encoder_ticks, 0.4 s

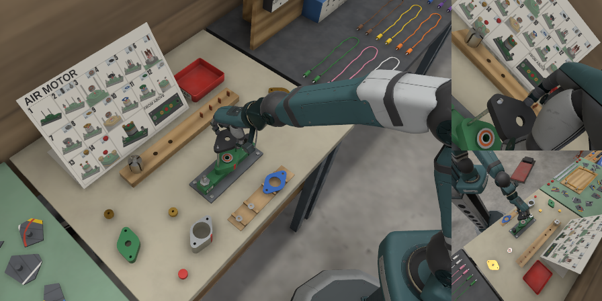R joints 42 19 112 7 -3, 491 -373 158, 4 -8 -100, 77 -64 9, 35, tips 15 11 124, 15 77 125, 6 45 63. Torso joints 630. Base. Camera 514 238 964, -2 -58 -82, -100 3 0
2528,2267,3322,2126,2013,35,15,11,124,15,77,125,6,45,63,630,0,0,2048

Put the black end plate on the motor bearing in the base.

2530,2269,3327,2119,2012,20,18,38,119,18,50,118,6,44,64,630,0,0,2048
